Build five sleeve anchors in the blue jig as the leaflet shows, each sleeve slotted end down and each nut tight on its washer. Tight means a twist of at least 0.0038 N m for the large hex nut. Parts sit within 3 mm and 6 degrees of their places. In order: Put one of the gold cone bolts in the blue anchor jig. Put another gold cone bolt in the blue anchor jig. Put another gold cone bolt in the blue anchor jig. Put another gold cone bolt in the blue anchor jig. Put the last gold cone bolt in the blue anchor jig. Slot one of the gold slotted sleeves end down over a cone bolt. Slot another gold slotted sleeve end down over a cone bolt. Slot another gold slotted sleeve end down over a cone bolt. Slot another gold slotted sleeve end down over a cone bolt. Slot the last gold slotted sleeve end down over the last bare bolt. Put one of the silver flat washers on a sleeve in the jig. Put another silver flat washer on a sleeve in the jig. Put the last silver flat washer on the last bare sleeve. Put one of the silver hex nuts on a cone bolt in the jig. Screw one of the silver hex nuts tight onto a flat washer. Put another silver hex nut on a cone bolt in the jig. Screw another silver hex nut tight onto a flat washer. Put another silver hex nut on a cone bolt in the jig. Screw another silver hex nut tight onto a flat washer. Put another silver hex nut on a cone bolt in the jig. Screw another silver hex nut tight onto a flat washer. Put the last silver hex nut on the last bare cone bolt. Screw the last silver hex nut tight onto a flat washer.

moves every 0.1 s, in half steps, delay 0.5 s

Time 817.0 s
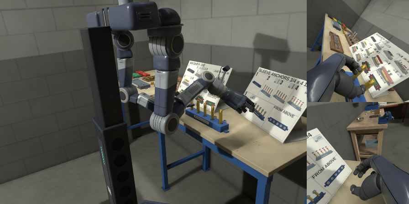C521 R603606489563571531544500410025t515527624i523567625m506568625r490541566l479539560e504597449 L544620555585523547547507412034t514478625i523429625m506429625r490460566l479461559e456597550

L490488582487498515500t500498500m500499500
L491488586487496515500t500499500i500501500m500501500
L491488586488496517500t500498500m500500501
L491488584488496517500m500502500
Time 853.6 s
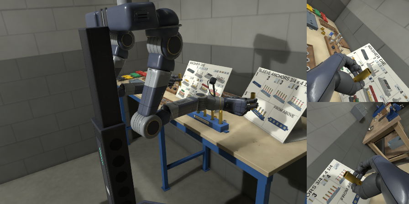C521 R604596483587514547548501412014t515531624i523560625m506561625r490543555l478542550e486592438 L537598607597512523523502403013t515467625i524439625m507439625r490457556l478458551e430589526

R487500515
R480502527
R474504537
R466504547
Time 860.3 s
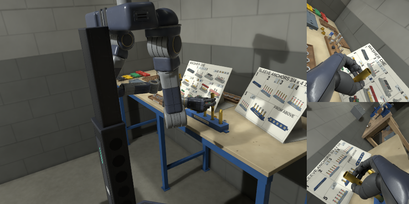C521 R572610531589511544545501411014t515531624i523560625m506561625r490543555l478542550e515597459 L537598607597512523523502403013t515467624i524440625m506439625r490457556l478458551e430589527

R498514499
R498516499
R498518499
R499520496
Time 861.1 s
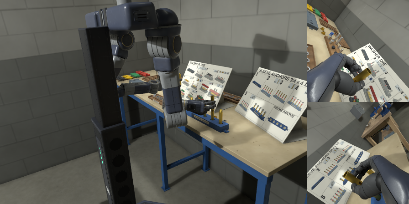C521 R572614531589511544545501410014t515531624i523560625m506561625r490543555l478542550e516597460 L537598607597512523523502403013t515467624i524440625m506439625r490457556l478458551e430589527

R500520498
R497520497
R498520499
R500518498
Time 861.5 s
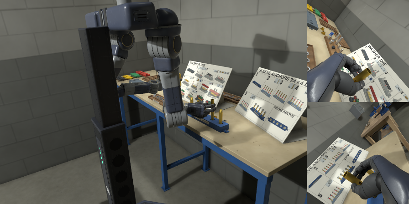C521 R572619531589511544545501411014t515531624i523560625m506561625r490543555l478542550e516597461 L537598607597512523523502403013t515467624i524440625m506439625r490457556l478458551e430589527

R500516498
R498512499 Li499506498m500506497
R498510499
R500512498
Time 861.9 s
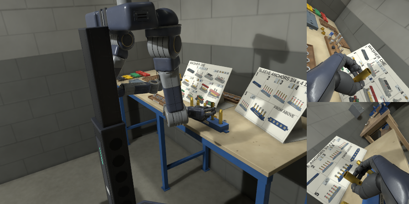C521 R572624531589511544545501410014t515531624i523560625m506561625r490543555l478542550e517596462 L537598607597512523523502403013t515467624i524440625m506439625r490457556l478458551e430589527

R500512498
R500510498
R498508499
R498506500
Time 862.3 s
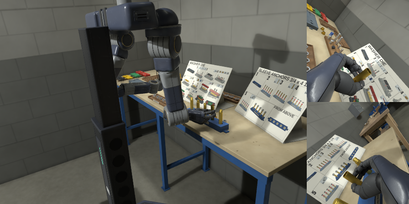C521 R572627531589511544545501410014t515531624i523560625m506561625r490543555l478542550e517596464 L537598607597512523523502403013t515467624i524440625m506439625r490457556l478458551e430589527

R500504500
R500504498
Lm500504499
hold
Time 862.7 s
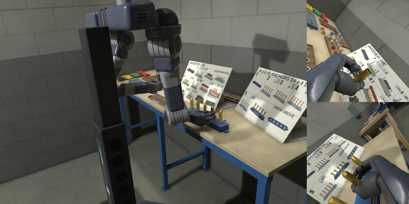C521 R572630531589511544545501410014t515531624i523560625m506561625r490543555l478542550e518596465 L537598607597512523523502403013t515468624i524440625m506439625r490457556l478458551e430589527

hold
hold
R498500499
R498502499
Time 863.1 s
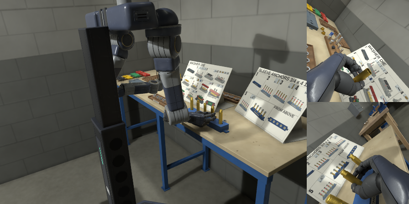C521 R572632531589511544545501410014t515531624i523560625m506561625r490543555l478542550e518596466 L537598607597512523523502403013t515468624i524440625m506439625r490457556l478458551e430589527

hold
hold
Rt500507498i499497499m500497499
Rt500502500i500499500m500499500
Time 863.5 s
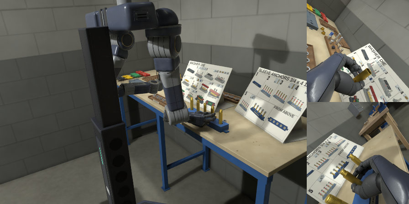C521 R572632531589511544545501411014t515531624i523560625m506561625r490543555l478542550e518596466 L537598607597512523523502403013t515467624i524440625m506439625r490457556l478458551e430589527

Rt500499500i500501500m500501500
R498498499t500498500i500502500m500502500
Rt500497500i500503500m500503500
Rt500496500i500504500m500504500
R500498498t500496500i500506500m500506500r500498504l501498503
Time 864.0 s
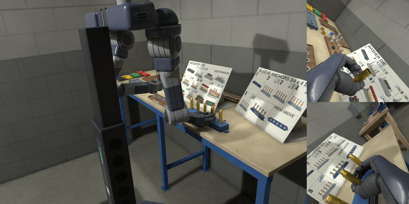C521 R572632531589511544545501410014t515531624i523560625m507561625r490543555l478542550e518596466 L537598607597512523523502403013t515467624i524440625m506439625r490457556l478458551e430589527

Rl500499503
Rr500498507l501498506
Rr500500504l500499503
Rt500497501i500503500m500503500r500500503l501498503 Lt502490498m499506498
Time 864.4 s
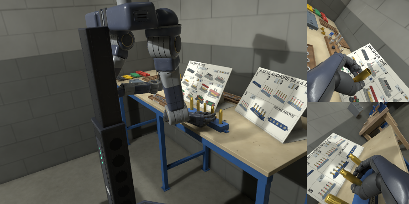C521 R572632531589512544545501411019t515529624i523563625m507563626r490543555l478542550e518596466 L537598607597512523523502403013t515467624i524440625m506439625r490457556l478458551e430589527

Rr500500502l501499503
Rt500498500r500500502
Rr500500502
Rr500500502l500500501
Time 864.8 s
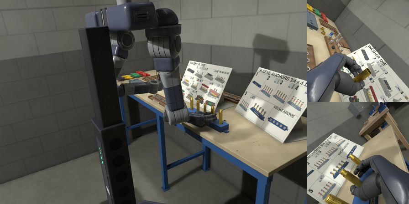C521 R572632531589511544545501411028t515525624i523569626m507569626r490541560l478540554e518596466 L537598607597512523523502403013t515467624i524440625m506439625r490457556l478458551e430589527

hold
Rr500499501
hold
hold
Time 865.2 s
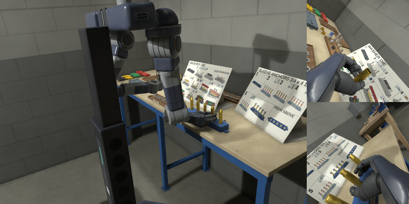C521 R572632531589511544545501411034t515523625i523571626m507572626r490541564l479539558e518596466 L537598607597512523523502403013t516468625i524440625m506440625r490457556l478458551e430589527

R495498497
R490494494
R484492492
R479488489
R474484486 Lt500489497m500504498
R472482484
R471472482
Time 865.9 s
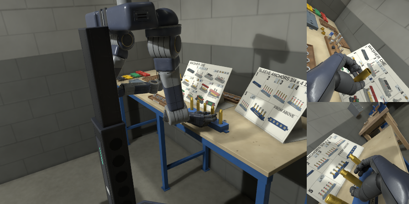C521 R571631531589512544545501411034t515522624i523572626m507572626r490540566l479539559e517596466 L537598607597512523523502403013t516468625i524440625m506440625r490457556l478458551e430589527

R475464479
R479454478 L502498491
R482446477 L506500482
R490444474501500498500 L511500469500498500500
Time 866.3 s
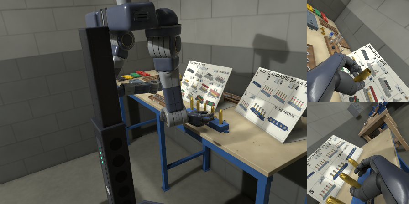C521 R566629529589512544545501411034t515522624i523572626m507572626r490540566l479539559e516597463 L537598607597512523523502403013t516468625i524440625m506440625r490457556l478458551e430589527

R501444467501498498500 L517500457500496500500
R517448457 L524500445501496498500
R530454446500498498500 L528500436
R543460439500496498500 L532500433500496500500
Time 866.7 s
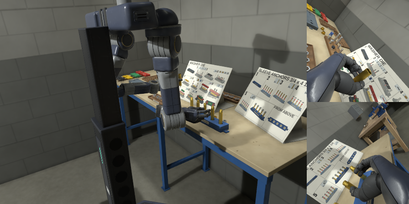C521 R561620525589512545545501411034t515522624i523572626m507572626r490540566l479539559e513597456 L537598606597512523523502403013t515468625i524440625m506439625r490457556l478458551e430589527

R550464433501494498500 L534500433500496500500
R554464432501494498500 L533500431501496498500
R556464431500496500500 L531502431
R556466431500496500500 L532502433500496498500
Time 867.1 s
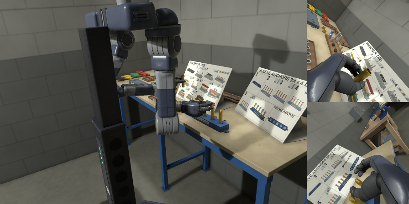C521 R563608517588512546546501411034t515522624i523572626m507572626r490540566l479539559e506597445 L542598596596511525525502403013t515468625i524440625m506439625r490457556l478458551e429588527

R554468432502494500500 L532502435
R554466432502494500500 L534502435500496500500
R554466432500496500500e474480477 L534502433500496500500
R554466434500496500500 L530502435501496498500
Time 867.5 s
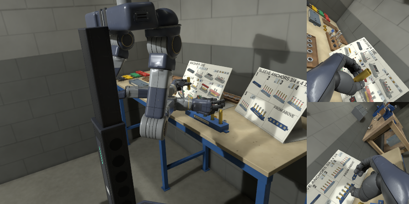C521 R574600502586511549549501413034t515522624i523572626m507572626r490540566l479539559e494592431 L549598581595511529528502404013t515468625i524440625m506439625r490457556l478458551e432591531

R553468436502496500500 L529504438
R548470442502496500500 L526508445500498500500
R540474452 L524510453
R529482465500498500500 L518514461500498500500
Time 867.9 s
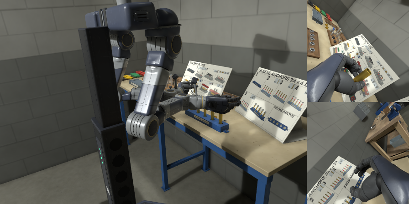C521 R587592487584511553553501415034t515522624i523572626m507572626r490540566l479539559e484586424 L556599566594510532532502405013t515468625i524440625m506439625r490457556l478458551e441595538

R517488477 L513516468
R506494488 L507516478
L503516487
L501516496
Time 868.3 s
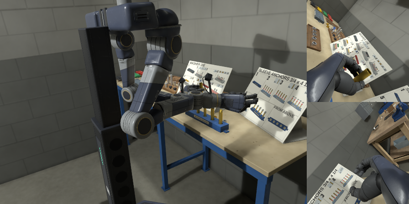C521 R598585473582510556556501417034t515522624i523572626m507572626r490540566l479539559e480583422 L562600553594509534534502406013t515468625i524440625m506439625r490457556l478458551e461597554

R496498501 L500514498t502489497i499505499
L498508499
L498504500
L498502500
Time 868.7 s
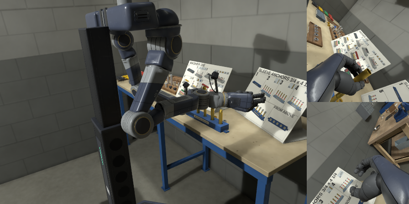C521 R602583469582511557557501418034t515522624i523572626m507572626r490540566l479539559e479584423 L565604546593509535535503406013t515468625i524440625m506439625r490457556l478458551e474595556

hold
hold
hold
hold
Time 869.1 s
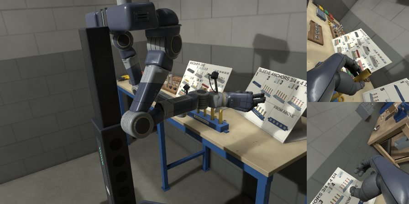C521 R602583469582511556557501418034t515522624i523572626m507572626r490540566l479539559e479584423 L566607546593509535535502406013t515468625i524440625m506439625r490457556l478458551e476595556

hold
R497498503
hold
R496498501
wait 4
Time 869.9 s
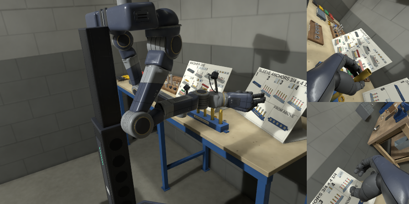C521 R602583469582511556557501418034t515522624i523572626m507572626r490540566l479539559e479584424 L566607546593509535534502406013t515468625i524440625m506439625r490457556l478458551e476595556

L496498499
L494500499
hold
L496502499
hold
L496502501
L498504500
L498504500
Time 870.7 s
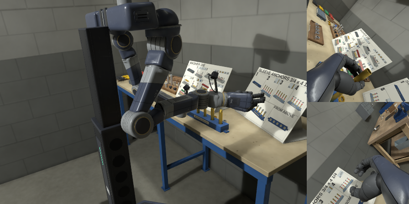C521 R602583469582511556557501418034t515522624i523572626m507572626r490540566l479539559e479584423 L565607546593509535534502406013t515468625i524440625m506439625r490457556l478458551e476595556

L498504500
hold
L496502499
hold
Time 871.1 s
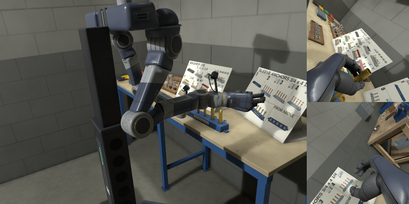C521 R602583469582511556557501418034t515522624i523572626m507572626r490540566l479539559e479584423 L565608546593509535535503406013t515468625i524440625m506439625r490457556l478458551e476595556

L496500501500498500500
hold
hold
L498500500
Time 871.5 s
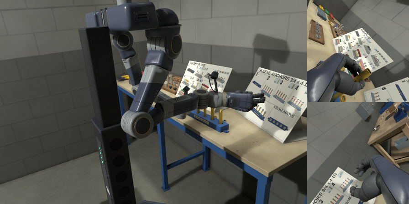C521 R602583469582511556557501418034t515522624i523572626m507572626r490540566l479539559e479584423 L565609546593509535534502406013t516468625i524440626m506439625r490457556l478458551e476595556

hold
L498502500
L498502499
L498504499t500489497i499506498m501503499
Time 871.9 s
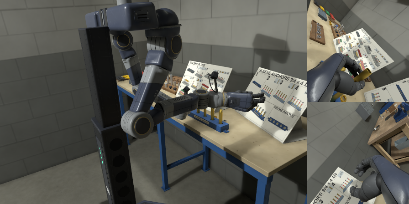C521 R602583469582511556557501418034t515522624i523572626m507572626r490540566l479539559e479584423 L565609546593509535535503406013t516468625i524440625m506439625r490457556l478458551e476595555

L498504500
L496506501
L496508501
L498510500
L498512500
